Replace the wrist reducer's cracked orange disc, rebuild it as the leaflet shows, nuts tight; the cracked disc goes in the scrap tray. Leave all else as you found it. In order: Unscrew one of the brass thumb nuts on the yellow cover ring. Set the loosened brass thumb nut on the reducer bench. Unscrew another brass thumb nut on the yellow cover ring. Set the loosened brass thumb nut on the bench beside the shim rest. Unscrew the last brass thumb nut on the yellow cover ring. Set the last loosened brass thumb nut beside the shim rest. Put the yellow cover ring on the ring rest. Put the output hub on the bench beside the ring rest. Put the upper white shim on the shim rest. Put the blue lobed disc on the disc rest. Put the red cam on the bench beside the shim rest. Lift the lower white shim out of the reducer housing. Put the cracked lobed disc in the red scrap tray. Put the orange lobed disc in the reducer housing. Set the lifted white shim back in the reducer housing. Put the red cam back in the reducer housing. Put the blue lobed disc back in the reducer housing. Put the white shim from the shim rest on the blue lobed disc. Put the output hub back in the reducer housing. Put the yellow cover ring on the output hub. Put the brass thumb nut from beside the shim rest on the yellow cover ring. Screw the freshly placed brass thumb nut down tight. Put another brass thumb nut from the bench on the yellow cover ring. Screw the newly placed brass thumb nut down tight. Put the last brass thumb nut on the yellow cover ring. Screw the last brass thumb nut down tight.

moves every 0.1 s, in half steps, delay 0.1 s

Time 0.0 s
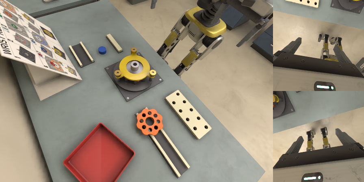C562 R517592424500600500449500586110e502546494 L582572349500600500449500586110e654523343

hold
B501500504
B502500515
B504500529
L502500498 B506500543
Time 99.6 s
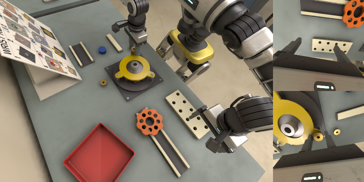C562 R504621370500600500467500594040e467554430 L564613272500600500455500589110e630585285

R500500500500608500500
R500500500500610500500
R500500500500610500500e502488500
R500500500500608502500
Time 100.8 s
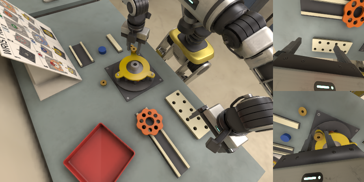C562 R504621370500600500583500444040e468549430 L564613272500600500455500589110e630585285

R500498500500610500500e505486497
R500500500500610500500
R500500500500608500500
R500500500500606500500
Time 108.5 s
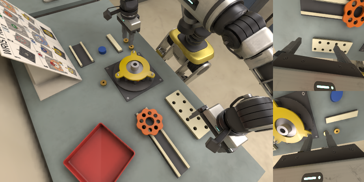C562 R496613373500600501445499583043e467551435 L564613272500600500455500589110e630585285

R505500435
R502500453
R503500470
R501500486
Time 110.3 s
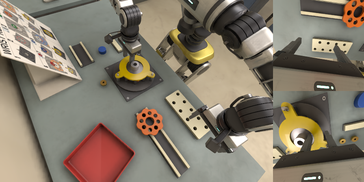C562 R497624359500600500445500583043e468558423 L564613272500600500455500589110e630585285

R500500500500500500460
R500500500500500500460
R500500500500500500468
hold
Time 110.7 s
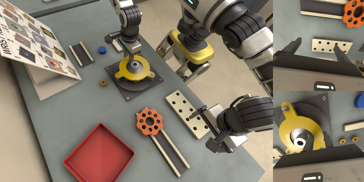C562 R498624359500600500444500583032e468558423 L564613272500600500455500589110e630585285

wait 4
R500480500
R498460500500502500500e501474506
R493448505498508500500e501466515
R480446514498516498500
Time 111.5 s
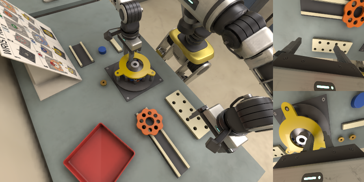C562 R497618359499600500446499584032e468554424 L564613272500600500455500589110e630585285

R452462530498526498500
R428480545500534500500
R416494555500536500500
R413498558500536500500
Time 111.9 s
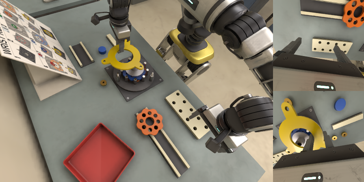C562 R483612368500600500468500595032e466552438 L564613272500600500455500589110e630585285

R411498558500536500500
R411498558500536500500
R411500558500536500500e505502561
R411500558498536502500e507500557
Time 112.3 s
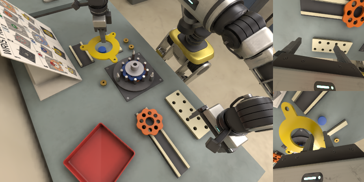C562 R463612381501600501495499600032e466553453 L564613272500600500455500589110e630585285

R411498558498536502500
R415502557500536500500
R430522546500538500500
R449544534500536502500
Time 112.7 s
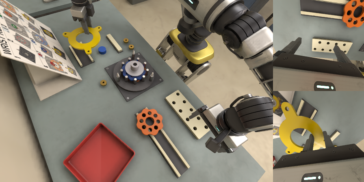C562 R445615393501600500524500597032e468555461 L564613272500600500455500589110e630585285

R471562518500530502500
R488572506500524502500
R498564500
R500550498
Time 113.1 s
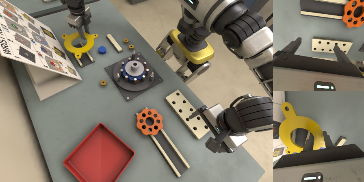C562 R441629396500600501541499591032e467562461 L564613272500600500455500589110e630585285

R502534498498500500500
R502524500
R500510500
hold
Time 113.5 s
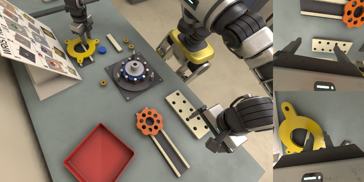C562 R441635396500600500541500591032e467564461 L564613272500600500455500589110e630585285

hold
R500500500500500500511
hold
hold
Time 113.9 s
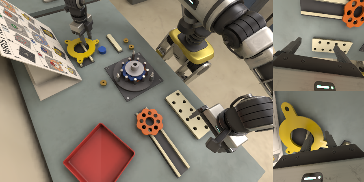C562 R441635396500600500541500591043e467564461 L564613272500600500455500589110e630585285

hold
R500488500
R500468500500498500500e502478502
R502440498500488500512
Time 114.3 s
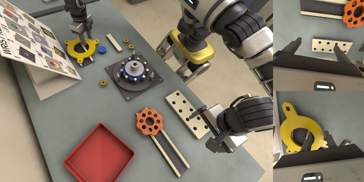C562 R441632396500600500540500592043e467562461 L564613272500600500455500589110e630585285

R505416497500476500500
R520416484500468500500
R547436466500464500500
R567462448500464500500
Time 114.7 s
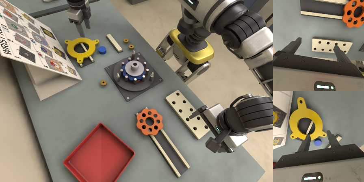C562 R446615392500600500519500598055e468555460 L564613272500600500455500589110e630585285

R577484440500468500500
R582498439500470500500
R584502439500470498500
R584500437500470498500e496490437
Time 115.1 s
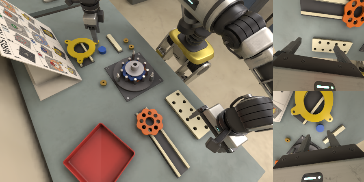C562 R464613378500600500494500600055e466554450 L564613272500600500455500589110e630585285

R582500437500470500500e499488432
R582500437500470500500e502494427
R584500437498470500500e507496426
R584500437498470500500
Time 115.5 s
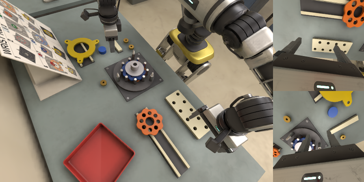C562 R482613364500600500471500596055e467552434 L564613272500600500455500589110e630585285

R582500439500470500500
R576500444500472498500
R567500448500474498500
R554500459498480500500
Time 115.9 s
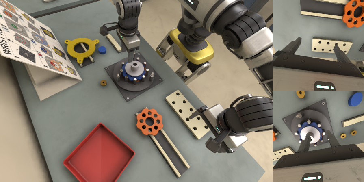C562 R499613351500600501451499587055e471552417 L564613272500600500455500589110e630585285

R540500470498486500500
R522500483500492500500
R510500492500496500500
R502500498
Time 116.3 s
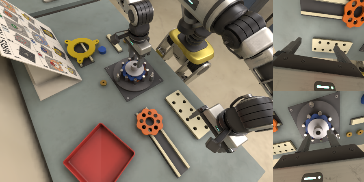C562 R505613347500600500445500583055e473552411 L564613272500600500455500589110e630585285

hold
hold
hold
R498518500
R498534500
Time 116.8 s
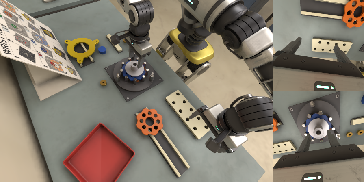C562 R505614347500600500445500583055e473553411 L564613272500600500455500589110e630585285

R500538500
R500534500
R500526500
R500520500
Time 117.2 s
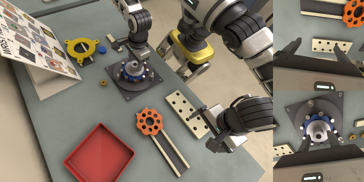C562 R505622347500600500445500583055e473557411 L564613272500600500455500589110e630585285

R500512500
hold
hold
R500500500500500500460
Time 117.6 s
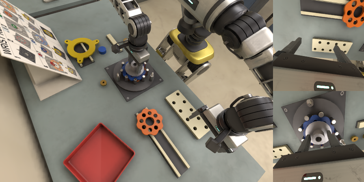C562 R505624347500600500445500583055e473558411 L564613272500600500455500589110e630585285

R500500500500500500460
R500500500500500500460
R500500500500500500490
R500500500500500500490
R500500500500500500490
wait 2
R500480500
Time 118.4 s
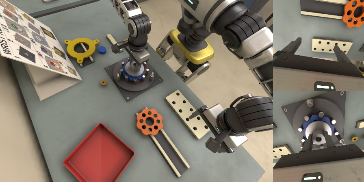C562 R505624347500600500445500583038e473558411 L564613272500600500455500589110e630585285

R500460500
R500446500
R498444502
R480442499
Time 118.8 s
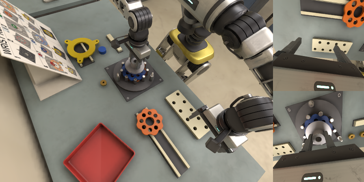C562 R505615347500600500445500583038e473553412 L564613272500600500455500589110e630585285

R457446500
R426466501e492484527
R403486502e489494528
R394496505
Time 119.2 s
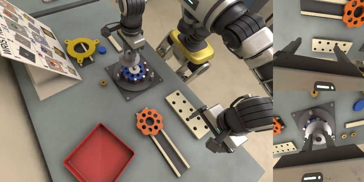C562 R493606347500600500445500583038e471550417 L564613272500600500455500589110e630585285

R394498505
R395498503
R397502503
R405524503
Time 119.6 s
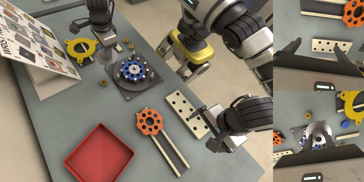C562 R469606348500600500445500583038e470552420 L564613272500600500455500589110e630585285

R420546502
R452568501
R484580500
R498572500
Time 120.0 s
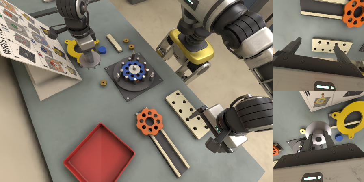C562 R455618349500600500445500583038e469560419 L564613272500600500455500589110e630585285

R502552498
R502534498
R502522498
R500510500
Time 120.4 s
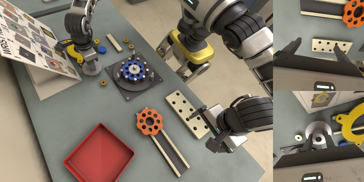C562 R455629349500600500445500583038e469565419 L564613272500600500455500589110e630585285

hold
hold
R502500500500500500517
hold
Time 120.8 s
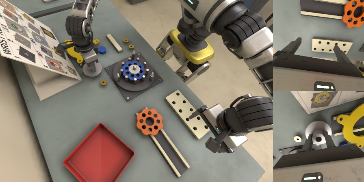C562 R455630349500600500445500583038e469565419 L564613272500600500455500589110e630585285

hold
hold
R500498500
R500478500
R502456500
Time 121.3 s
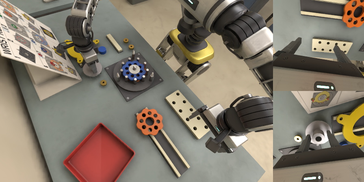C562 R455628349500600500445500583055e469564419 L564613272500600500455500589110e630585285

R515438499
R533436499500500500510
R564456498
R591480498
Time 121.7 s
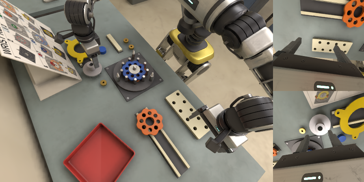C562 R463616348500600500445500583065e469558420 L564613272500600500455500589110e630585285

R603494497e503484495
R604498495e507482487
R603502497
R601502498
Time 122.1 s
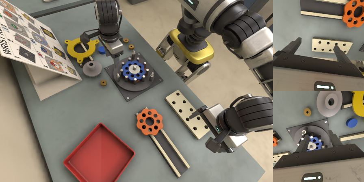C562 R486615348499600500445500583065e470555418 L564614272500600500455500589110e630585285

R591498496
R577498497
R556500498
R537502498
